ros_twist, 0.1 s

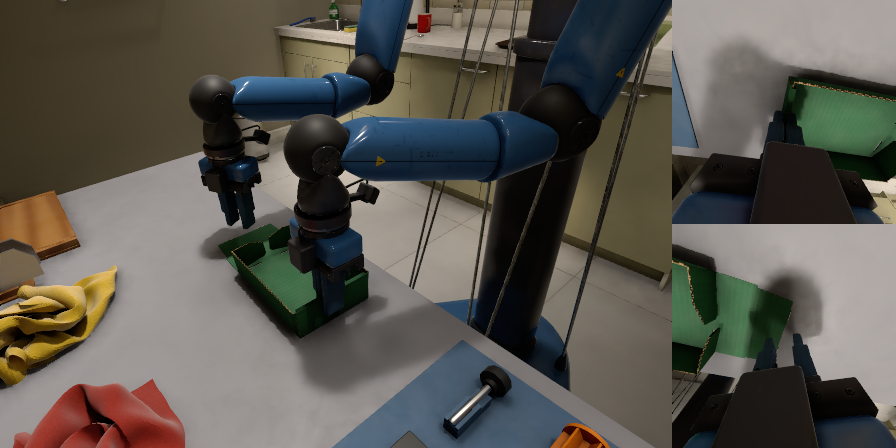R 503 -219 836, 0 0 -100, 49 -87 0, 26. L 499 71 834, 1 0 -100, 3 -100 0, 7. Base. Camera 721 437 1229, -47 -71 -53, -81 58 -6

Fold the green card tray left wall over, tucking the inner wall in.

right_twist: {linear: {x: 0.002, y: -0.065, z: -0.028}, angular: {x: 0.01, y: 0.00, z: -0.75}}
right_gripper: {position: 0.026}
left_twist: {linear: {x: 0.000, y: 0.000, z: 0.000}, angular: {x: 0.00, y: 0.00, z: 0.00}}
left_gripper: {position: 0.005}
cmd_vel: {linear: {x: 0.000, y: 0.000}, angular: {z: 0.00}}
